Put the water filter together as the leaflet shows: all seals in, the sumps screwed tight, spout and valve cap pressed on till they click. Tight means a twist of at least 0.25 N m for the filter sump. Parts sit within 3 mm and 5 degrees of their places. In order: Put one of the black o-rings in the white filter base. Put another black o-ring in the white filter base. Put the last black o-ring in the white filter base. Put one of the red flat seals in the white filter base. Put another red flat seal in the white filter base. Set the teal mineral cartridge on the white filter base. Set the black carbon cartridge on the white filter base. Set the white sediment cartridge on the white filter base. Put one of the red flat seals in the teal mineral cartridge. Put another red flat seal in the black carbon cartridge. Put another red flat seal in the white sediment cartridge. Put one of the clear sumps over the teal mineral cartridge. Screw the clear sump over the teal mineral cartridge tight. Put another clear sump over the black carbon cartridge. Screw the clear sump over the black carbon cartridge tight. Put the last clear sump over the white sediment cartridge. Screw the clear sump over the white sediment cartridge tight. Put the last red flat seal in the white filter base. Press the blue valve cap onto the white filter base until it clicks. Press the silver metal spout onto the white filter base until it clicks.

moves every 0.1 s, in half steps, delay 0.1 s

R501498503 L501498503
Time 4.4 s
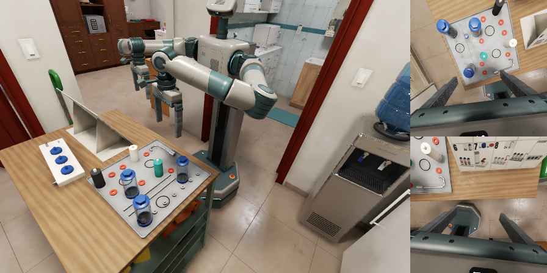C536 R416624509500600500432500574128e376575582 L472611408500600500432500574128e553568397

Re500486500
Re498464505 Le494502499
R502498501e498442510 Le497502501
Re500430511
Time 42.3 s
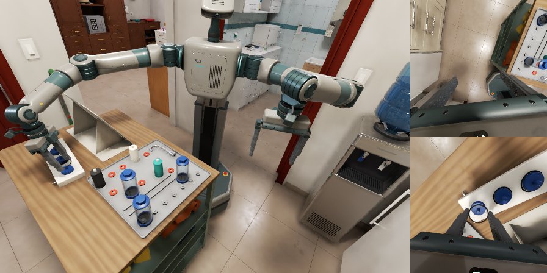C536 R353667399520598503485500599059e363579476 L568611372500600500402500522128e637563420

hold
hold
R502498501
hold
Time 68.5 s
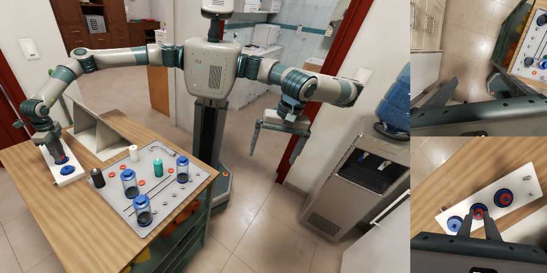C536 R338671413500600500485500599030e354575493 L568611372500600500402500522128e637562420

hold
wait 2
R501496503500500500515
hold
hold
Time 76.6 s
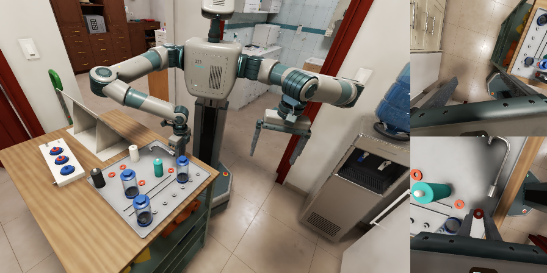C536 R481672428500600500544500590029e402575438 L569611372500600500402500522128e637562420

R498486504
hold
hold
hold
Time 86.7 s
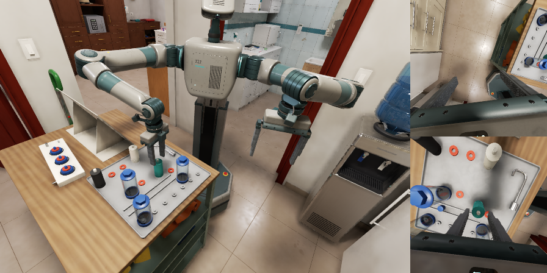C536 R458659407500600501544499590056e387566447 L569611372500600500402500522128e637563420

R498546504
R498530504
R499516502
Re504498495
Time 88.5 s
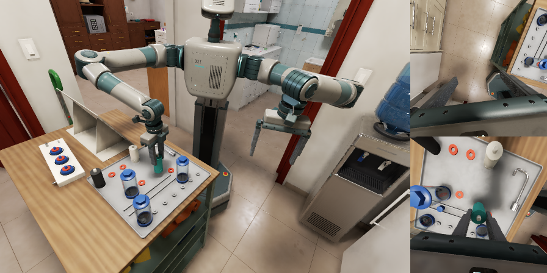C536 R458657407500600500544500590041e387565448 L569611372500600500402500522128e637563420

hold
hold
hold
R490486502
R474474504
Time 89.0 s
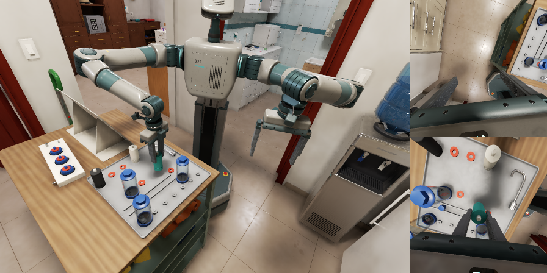C536 R458655407500600500544500590041e386563448 L569611372500600500402500522128e637563420

R440464502
R405464501
R380466499e434482569
R368466500
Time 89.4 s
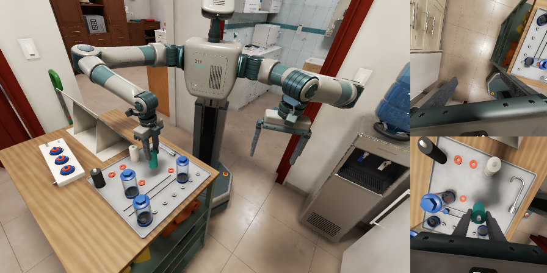C536 R450650407500600500544500590041e381561453 L569611372500600500402500522128e637563420

R363466502
R362466504
R360466503
R359466500e455494570
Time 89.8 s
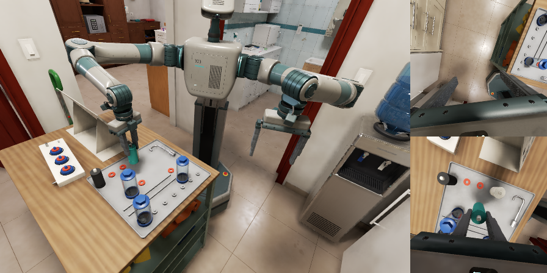C536 R424644407501600500544500590041e366558471 L569611372500600500402500522128e637563420

R360466503e461492566
R361468506e468490560
R363472513501500503500
R362474519
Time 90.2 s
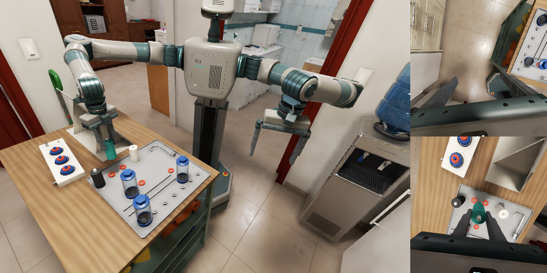C536 R400639407501600500544500590041e359557483 L569611372500600500402500522128e637563420

R363480526
R363486532
R365494538
R365500542e480508555
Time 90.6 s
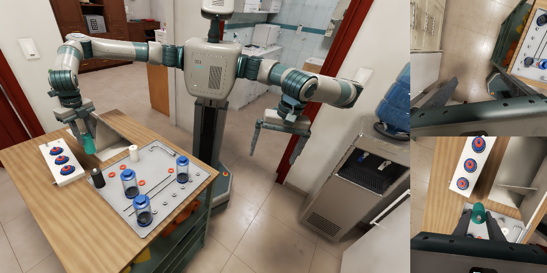C536 R379636410501600500544499590041e355558492 L569611372500600500402500522128e637563420

R368502544
R371502547
R373502548
R373502548
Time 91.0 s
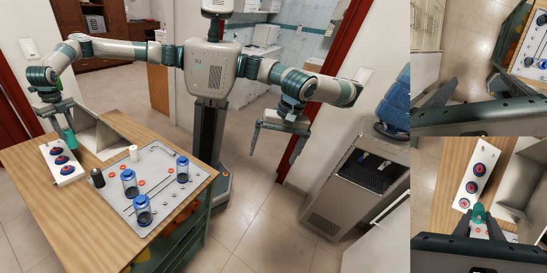C536 R356637417501600500544499590041e352560502 L568611372500600500402500522128e637563420

R371502547
R374508546
R392526541e499508508
R415546534
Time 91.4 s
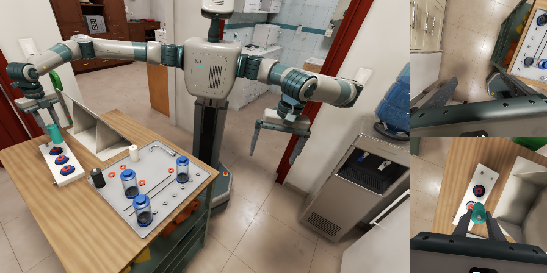C536 R333638424501600500544499590041e350563508 L568611372500600500402500522128e637563420

R449556521
R477552512
R496536505
R503518503
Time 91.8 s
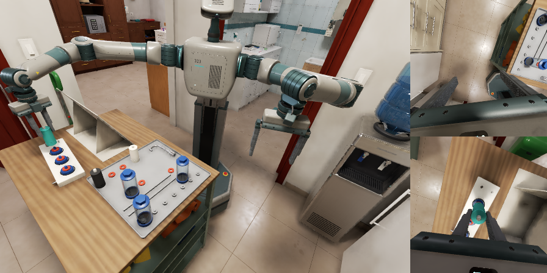C536 R321648429500600501544499590041e350566508 L568611372500600500402500522128e637563420

R504504502
hold
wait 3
R506494501
hold
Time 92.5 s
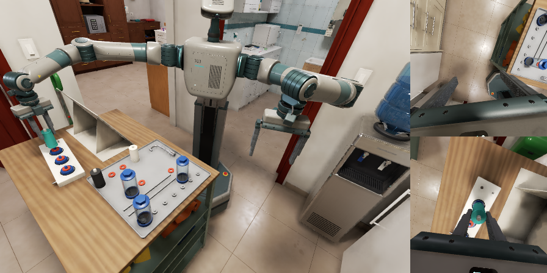C536 R321649429500600500544500590041e350566508 L568611372500600500402500522128e637563420

hold
hold
hold
R504502502
R504508500
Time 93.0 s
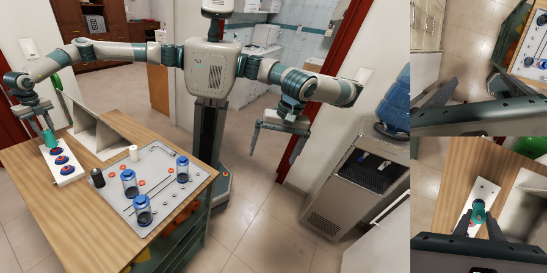C536 R322649429500600500544500590041e350566508 L568611372500600500402500522128e637563420

R506512501
R504514500
R504516502
R502518501
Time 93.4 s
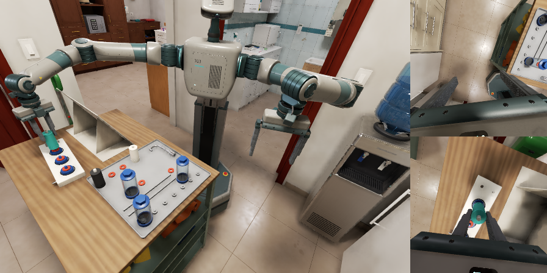C536 R322652428500600501544499590041e350567507 L568611372500600500402500522128e637563420

R502514501
R501508503
R501502503
hold
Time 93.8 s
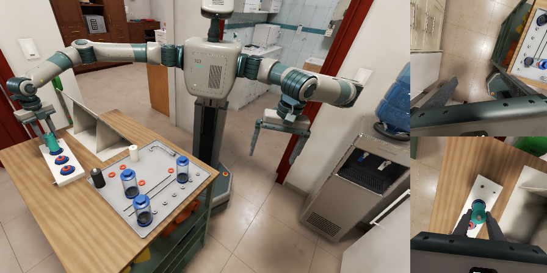C536 R322655428500600500544500590041e350568507 L568611372500600500402500522128e637563420

hold
R502498501500500500514
R502498501500500500513
hold
hold
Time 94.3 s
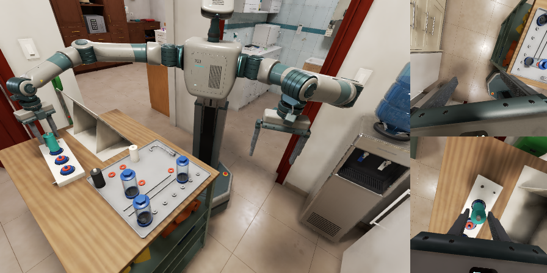C536 R322655428500600500544500590054e350568507 L568611372500600500402500522128e637563420

R504488502
R504472502
R509448500
R520422494
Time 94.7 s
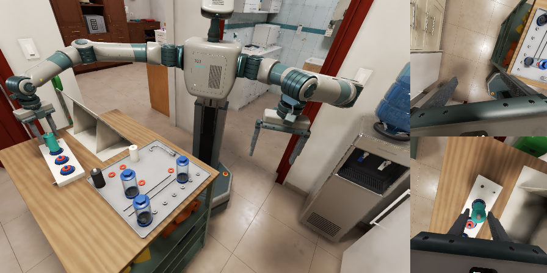C536 R322652428500600500544500590054e350568507 L568611372500600500402500522128e637563420

R546424477
R576452458
R603484441e512486453
R615502434e516486439
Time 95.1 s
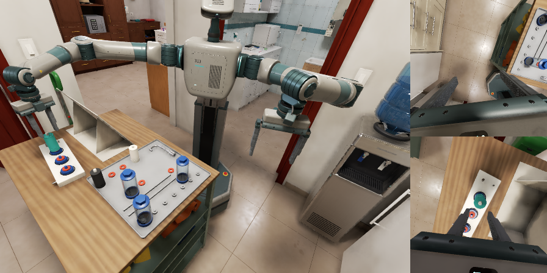C536 R333642422500600500544500590054e350564505 L568611373500600500402500522128e637563420

R621506432
R621506432
R622508434
R619510435
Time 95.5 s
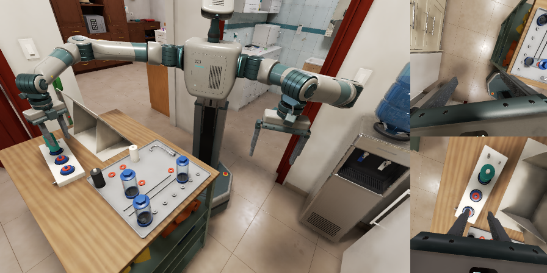C536 R351643412500600501544500590054e353562498 L568611372500600500402500522128e637563419

R618512433498500499504
R619514431
R619514431498500499497e543498414
R619512435
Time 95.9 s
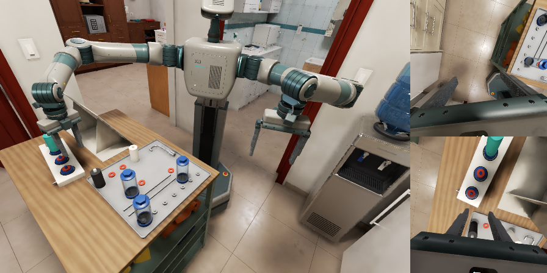C536 R374647398500600500544500590055e360562481 L568611372500600500402500522128e637563420

R613508439
R604508444
R583518456
R554528472
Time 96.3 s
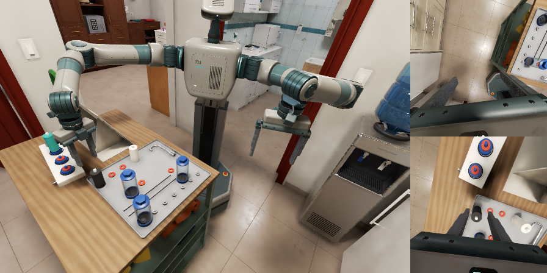C536 R390648389500600500544500590055e366562471 L569611372500600500402500522128e637563419

R527530488
R508522497
hold
hold
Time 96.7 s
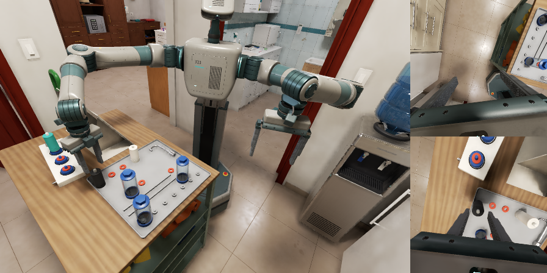C536 R395653387500600500544500590055e369564466 L569611372500600500402500522128e637563420

hold
R501498503
hold
R500500504
R498500504
hold
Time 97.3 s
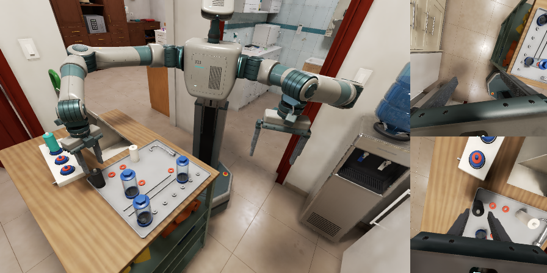C536 R395653387500600500544500590055e369565466 L569611372500600500402500522128e637563420

hold
hold
R502510501
R504522500
R504540500
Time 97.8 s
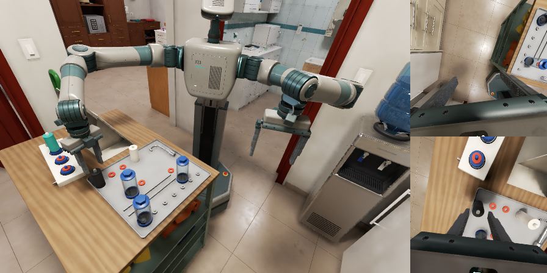C536 R395654387500600500544500590055e369565466 L569611372500600500402500522128e637563420

R503548499
R503550499500500500500
R502544501
R502530501
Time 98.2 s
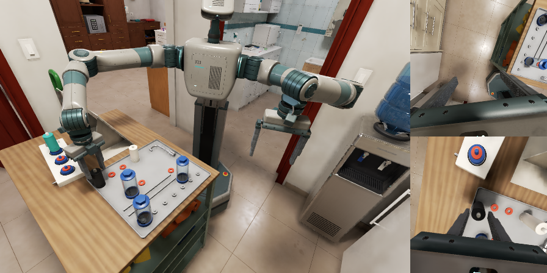C536 R396662386500600500544500590055e370569464 L569611372500600500402500522128e637563420

R499516502
hold
hold
hold
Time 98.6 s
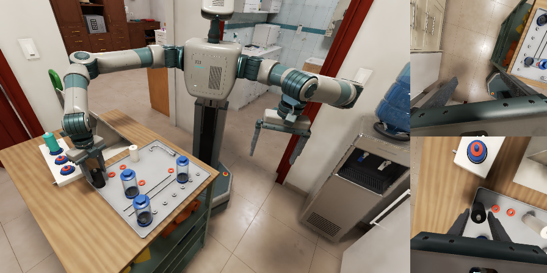C536 R396666386500600500544500590055e371571464 L569611372500600500402500522128e637563420

R501498503500500500480
hold
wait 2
R501492503500500500492
R501478503
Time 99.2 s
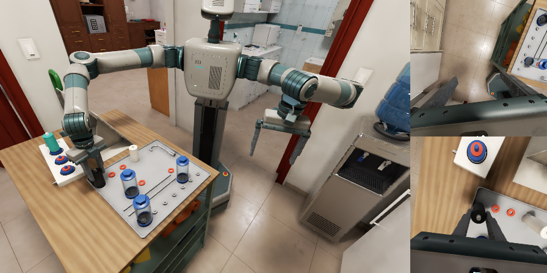C536 R396666386500600500544500590041e371571464 L569611372500600500402500522128e637563420

R502460501
R500444500e501470498
R499442502
R499452502
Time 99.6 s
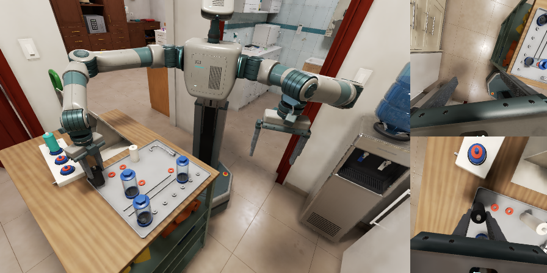C536 R396661386500600500544500590041e370569464 L569611372500600500402500522128e637563420

R498472504
hold
hold
hold
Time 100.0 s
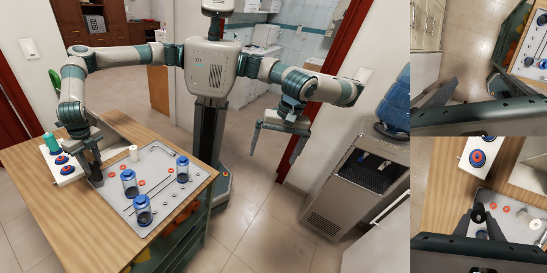C536 R396654386500600500544500590041e370565465 L569611372500600500402500522128e637562420

hold
R497484507
R488470512
R461452524
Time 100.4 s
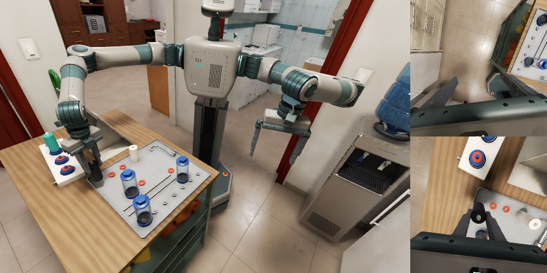C536 R395653386500600500544500590041e369564466 L569611372500600500402500522128e637562420

R432444535
R406440548
R394446555
R389458557
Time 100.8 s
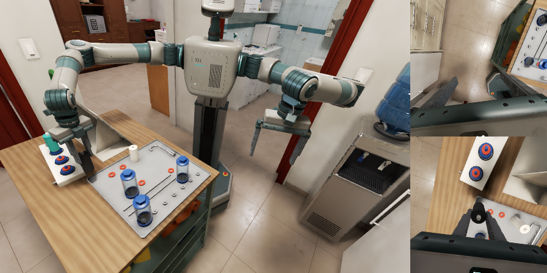C536 R381643393500600500544500590041e363561476 L569611372500600500402500522128e637562420

R387472556
R386486558
R386496558
R386506558
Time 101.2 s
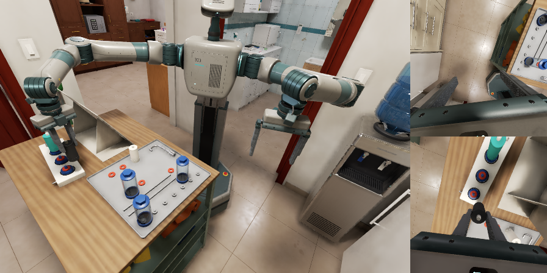C536 R364640401500600500544500590041e358561484 L569611372500600500402500522128e637562420

R389514555
R396518550
R410522543
R437528533
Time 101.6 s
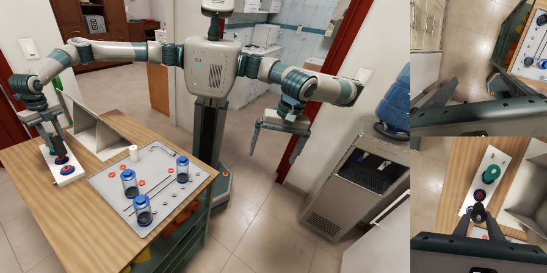C536 R345643410501600500544499590041e354563494 L568611372500600500402500522128e637562420

R464532521
R485526513
R496514505
hold
